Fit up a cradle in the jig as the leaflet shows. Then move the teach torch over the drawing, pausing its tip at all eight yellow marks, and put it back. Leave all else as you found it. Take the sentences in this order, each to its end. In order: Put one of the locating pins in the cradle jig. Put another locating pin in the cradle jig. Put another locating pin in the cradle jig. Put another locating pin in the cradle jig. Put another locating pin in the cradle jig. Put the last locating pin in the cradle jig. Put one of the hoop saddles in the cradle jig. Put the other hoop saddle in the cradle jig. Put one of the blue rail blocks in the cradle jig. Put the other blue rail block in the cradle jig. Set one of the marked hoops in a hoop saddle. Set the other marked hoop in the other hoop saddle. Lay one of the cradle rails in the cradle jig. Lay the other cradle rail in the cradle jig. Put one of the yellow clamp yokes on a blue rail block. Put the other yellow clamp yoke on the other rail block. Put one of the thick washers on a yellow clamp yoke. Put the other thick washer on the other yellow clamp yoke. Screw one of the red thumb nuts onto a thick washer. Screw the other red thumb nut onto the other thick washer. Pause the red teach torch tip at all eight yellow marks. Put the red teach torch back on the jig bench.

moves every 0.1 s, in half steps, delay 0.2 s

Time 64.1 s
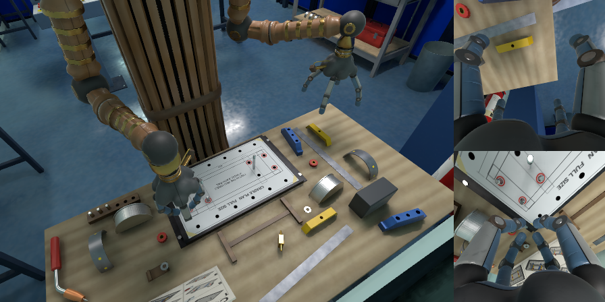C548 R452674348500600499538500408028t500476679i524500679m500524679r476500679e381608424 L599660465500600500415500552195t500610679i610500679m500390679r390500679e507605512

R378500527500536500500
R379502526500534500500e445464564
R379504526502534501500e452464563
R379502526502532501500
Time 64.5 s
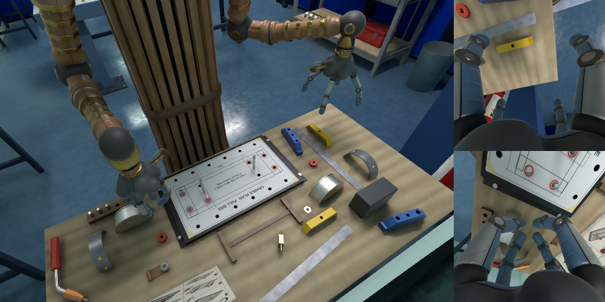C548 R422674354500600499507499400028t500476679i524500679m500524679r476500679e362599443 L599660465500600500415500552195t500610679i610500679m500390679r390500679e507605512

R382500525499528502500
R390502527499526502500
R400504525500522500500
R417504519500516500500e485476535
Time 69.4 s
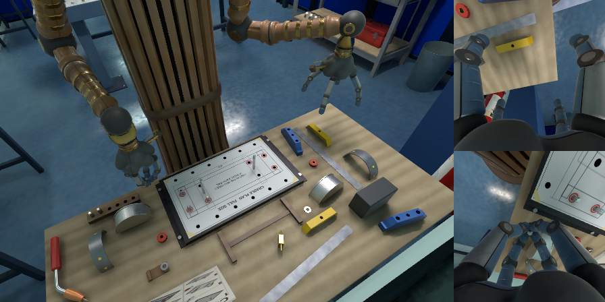C548 R421682385499600499517499401006t500489679i513500679m500514680r487500679e351587459 L599660465500600500415500552195t500610679i610500679m500390679r390500679e507605512

R596502554501464498500r515500491e516526458
R597500552500462500500e522528455
R598498551501462498500e533532452
R598498551501462498500
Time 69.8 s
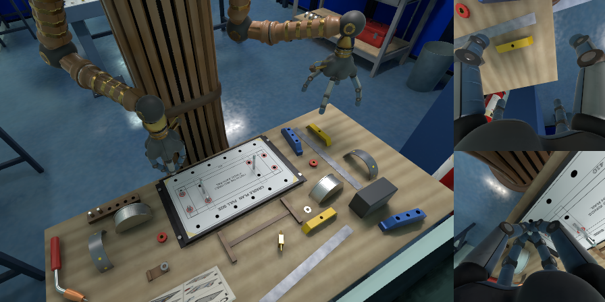C548 R443682397499600499544499410006t500489680i513500679m500514680r487501679e355593449 L599660465500600500415500552195t500610679i610500679m500390679r390500679e507605512

R597500552501462498500t500512493i485499491m500481489r516500491
R597500552503464499500
R597500552503464499500t500511493i486500491m500482490r515500491
R598500551500464500500t500513492i484500490m500480488r517500490
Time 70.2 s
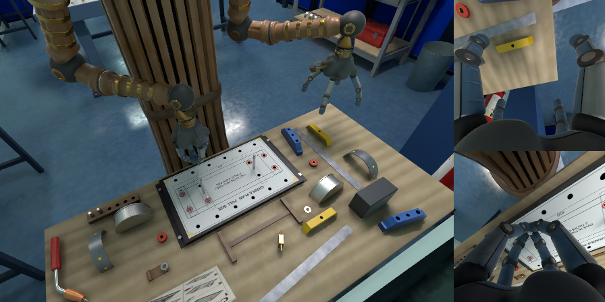C548 R465682409500600499568500427006t500489680i513500679m500514680r487501679e366601439 L599660465500600500415500552195t500610679i610500679m500390679r390500679e507605512

R599500549500466500500t500514492i482500489m500478487r519500489
R598498546503468499500t500515491i480500487m500476485r521500487
R595498538503470499500
R597498514501472498500
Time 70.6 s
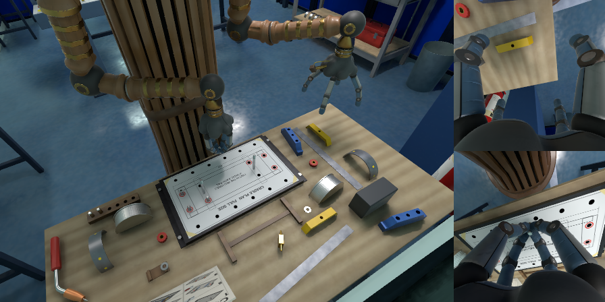C548 R487682420499600499585500447005t500489679i513500678m500514680r487501679e384608430 L599660465500600500415500552195t500610679i610500679m500390679r390500679e507605512

R593498487501474498500
R573498458503478499500
R547504439503482499500
R522518451502488496500
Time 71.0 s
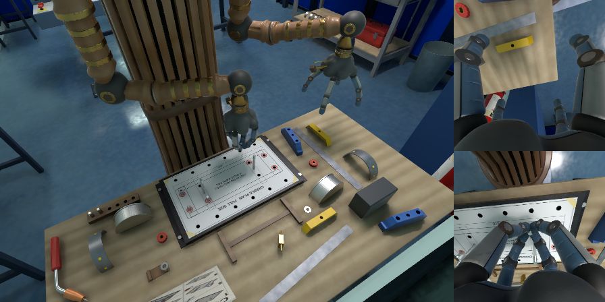C548 R507682418499600499594501465005t500489679i513500678m500514680r487501679e404611423 L599661465500600500415500552195t500610679i610500679m500390679r390500679e507605512

R505530473
R498522492499498497500
hold
R496498503500500500500t500513492i483500490m500479488r517500489
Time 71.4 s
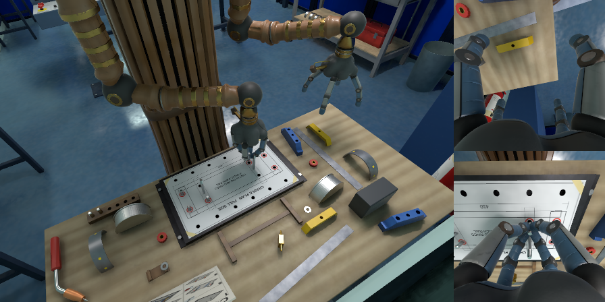C548 R511687411500600500596500471005t500489679i513500678m500514680r487501679e407611421 L599660464500600500415500552195t500610679i610500679m500390679r390500679e507605512

Rt500511494i486500492m500482490r514500491
hold
hold
hold
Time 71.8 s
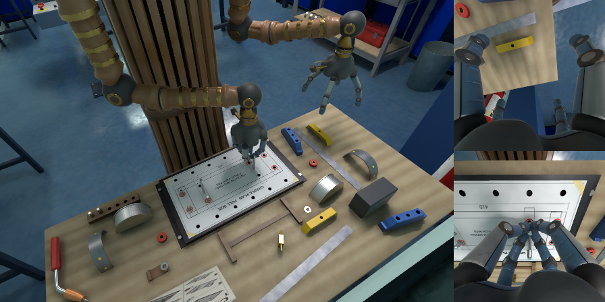C548 R510687411500600500596500471006t500489679i513500678m500514680r487500679e407611421 L599661465500600500415500552195t500610679i610500679m500390679r390500679e507605512

hold
R495498502
hold
hold
hold
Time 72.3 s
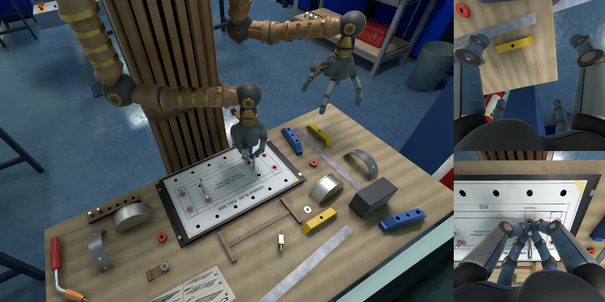C548 R510687411500600500596500471006t500489679i513500678m500514680r487500679e407611421 L599661465500600500415500552195t500610679i610500679m500390679r390500679e507605512

R498500499
R496502498
R496504498
R498508499
R498510499
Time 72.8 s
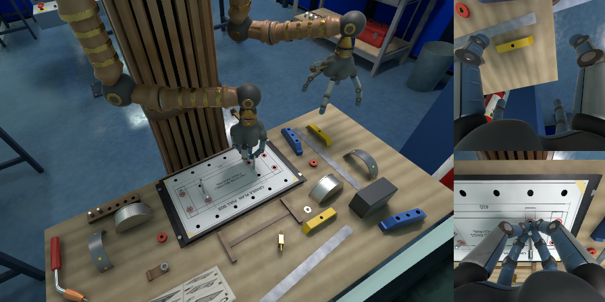C548 R510688411500600500596500471006t500489679i513500678m500514680r487500679e407611421 L599661465500600500415500552195t500610679i610500679m500390679r390500679e507605512

R497510501
R499510502
R499508502
R497508501
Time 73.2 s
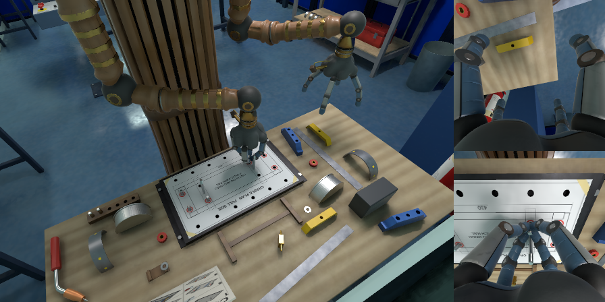C548 R510690411500600500596500471006t500489679i513500678m500514680r487500679e407611421 L599661465500600500415500552195t500610679i610500679m500390679r390500679e507605512

R497508501
R497510501r514500492
R497510501
R496510503
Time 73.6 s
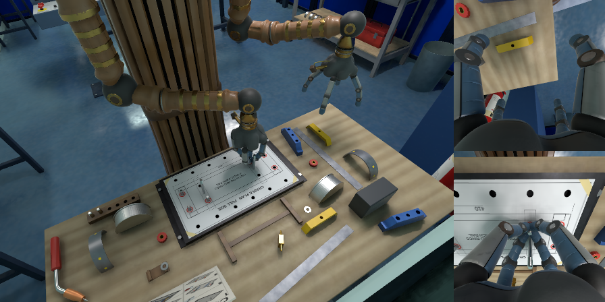C548 R510692411500600500596500471006t500489679i513500678m500514680r487500679e407611421 L599661465500600500415500552195t500610679i610500679m500390679r390500679e507605512

R496510503
R497508501
Rt500513492i484500490m500480488r516500490
Rt500514492i482500489m500478487r518500489
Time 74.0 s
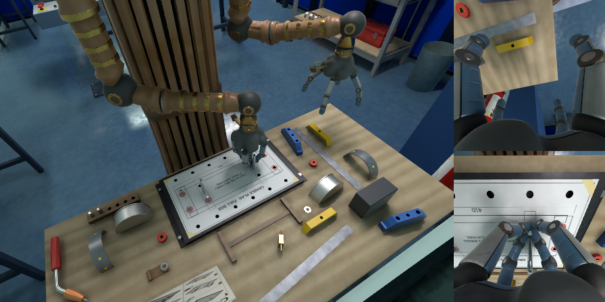C548 R510694411500600500596500471006t500489679i513500678m500514680r487500679e408611421 L599660465500600500415500552195t500610679i610500679m500390679r390500679e507605512

Rt500515491i480500488m500476485r520500488
hold
R497498501
hold
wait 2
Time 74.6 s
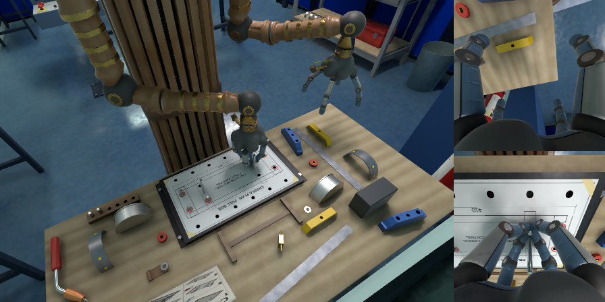C548 R510694411500600500596500471005t500489679i513500678m500514680r487500679e408611421 L599661465500600500415500552195t500610679i610500679m500390679r390500679e507605512

R497500501t500509495i488500493m500485492r512500493
Rt500502499i498500499m500497499r502500499
Rt500499500i501500500m500501500r499500500
Rt500499500i501500500m500501500r499500500
Rt500498499i502500499m500502499r498500499
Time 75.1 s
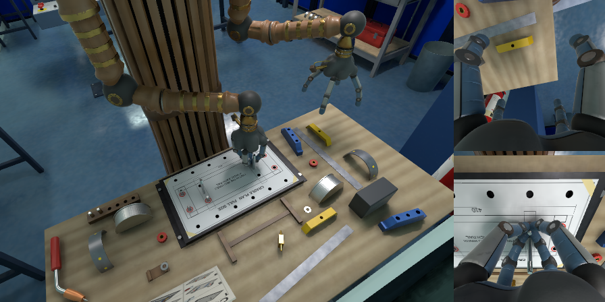C548 R510694411500600500596500471008t500488680i514500679m500516680r486500679e408611421 L599661465500600500415500552195t500610679i610500679m500390679r390500679e507605512

Rt500498499i502500499m500502499r498500499
Rt500491499i508500500m500507499r492500500
Rt500489500i510500501m500509500r490500501
Rt500492500i507500501m500506500r493500501
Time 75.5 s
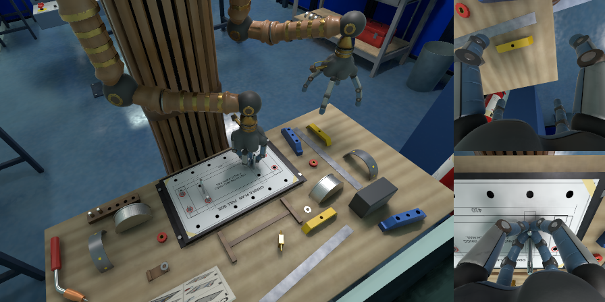C548 R510694411500600500596500471015t500484679i517500678m500519679r483500678e408611421 L599661465500600500415500552195t500610679i610500679m500390679r390500679e507605512

hold
R497488501
R496464503
R493438508
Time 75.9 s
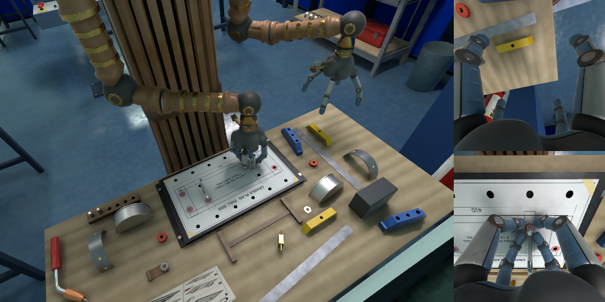C548 R510693411500600500596500471029t500476679i524500679m500524679r476500679e408611421 L599661465500600500415500552195t500610679i610500679m500390679r390500679e507605512

R488414518
R475414534500504500500
R450444559500514500500
R422476560499522502500
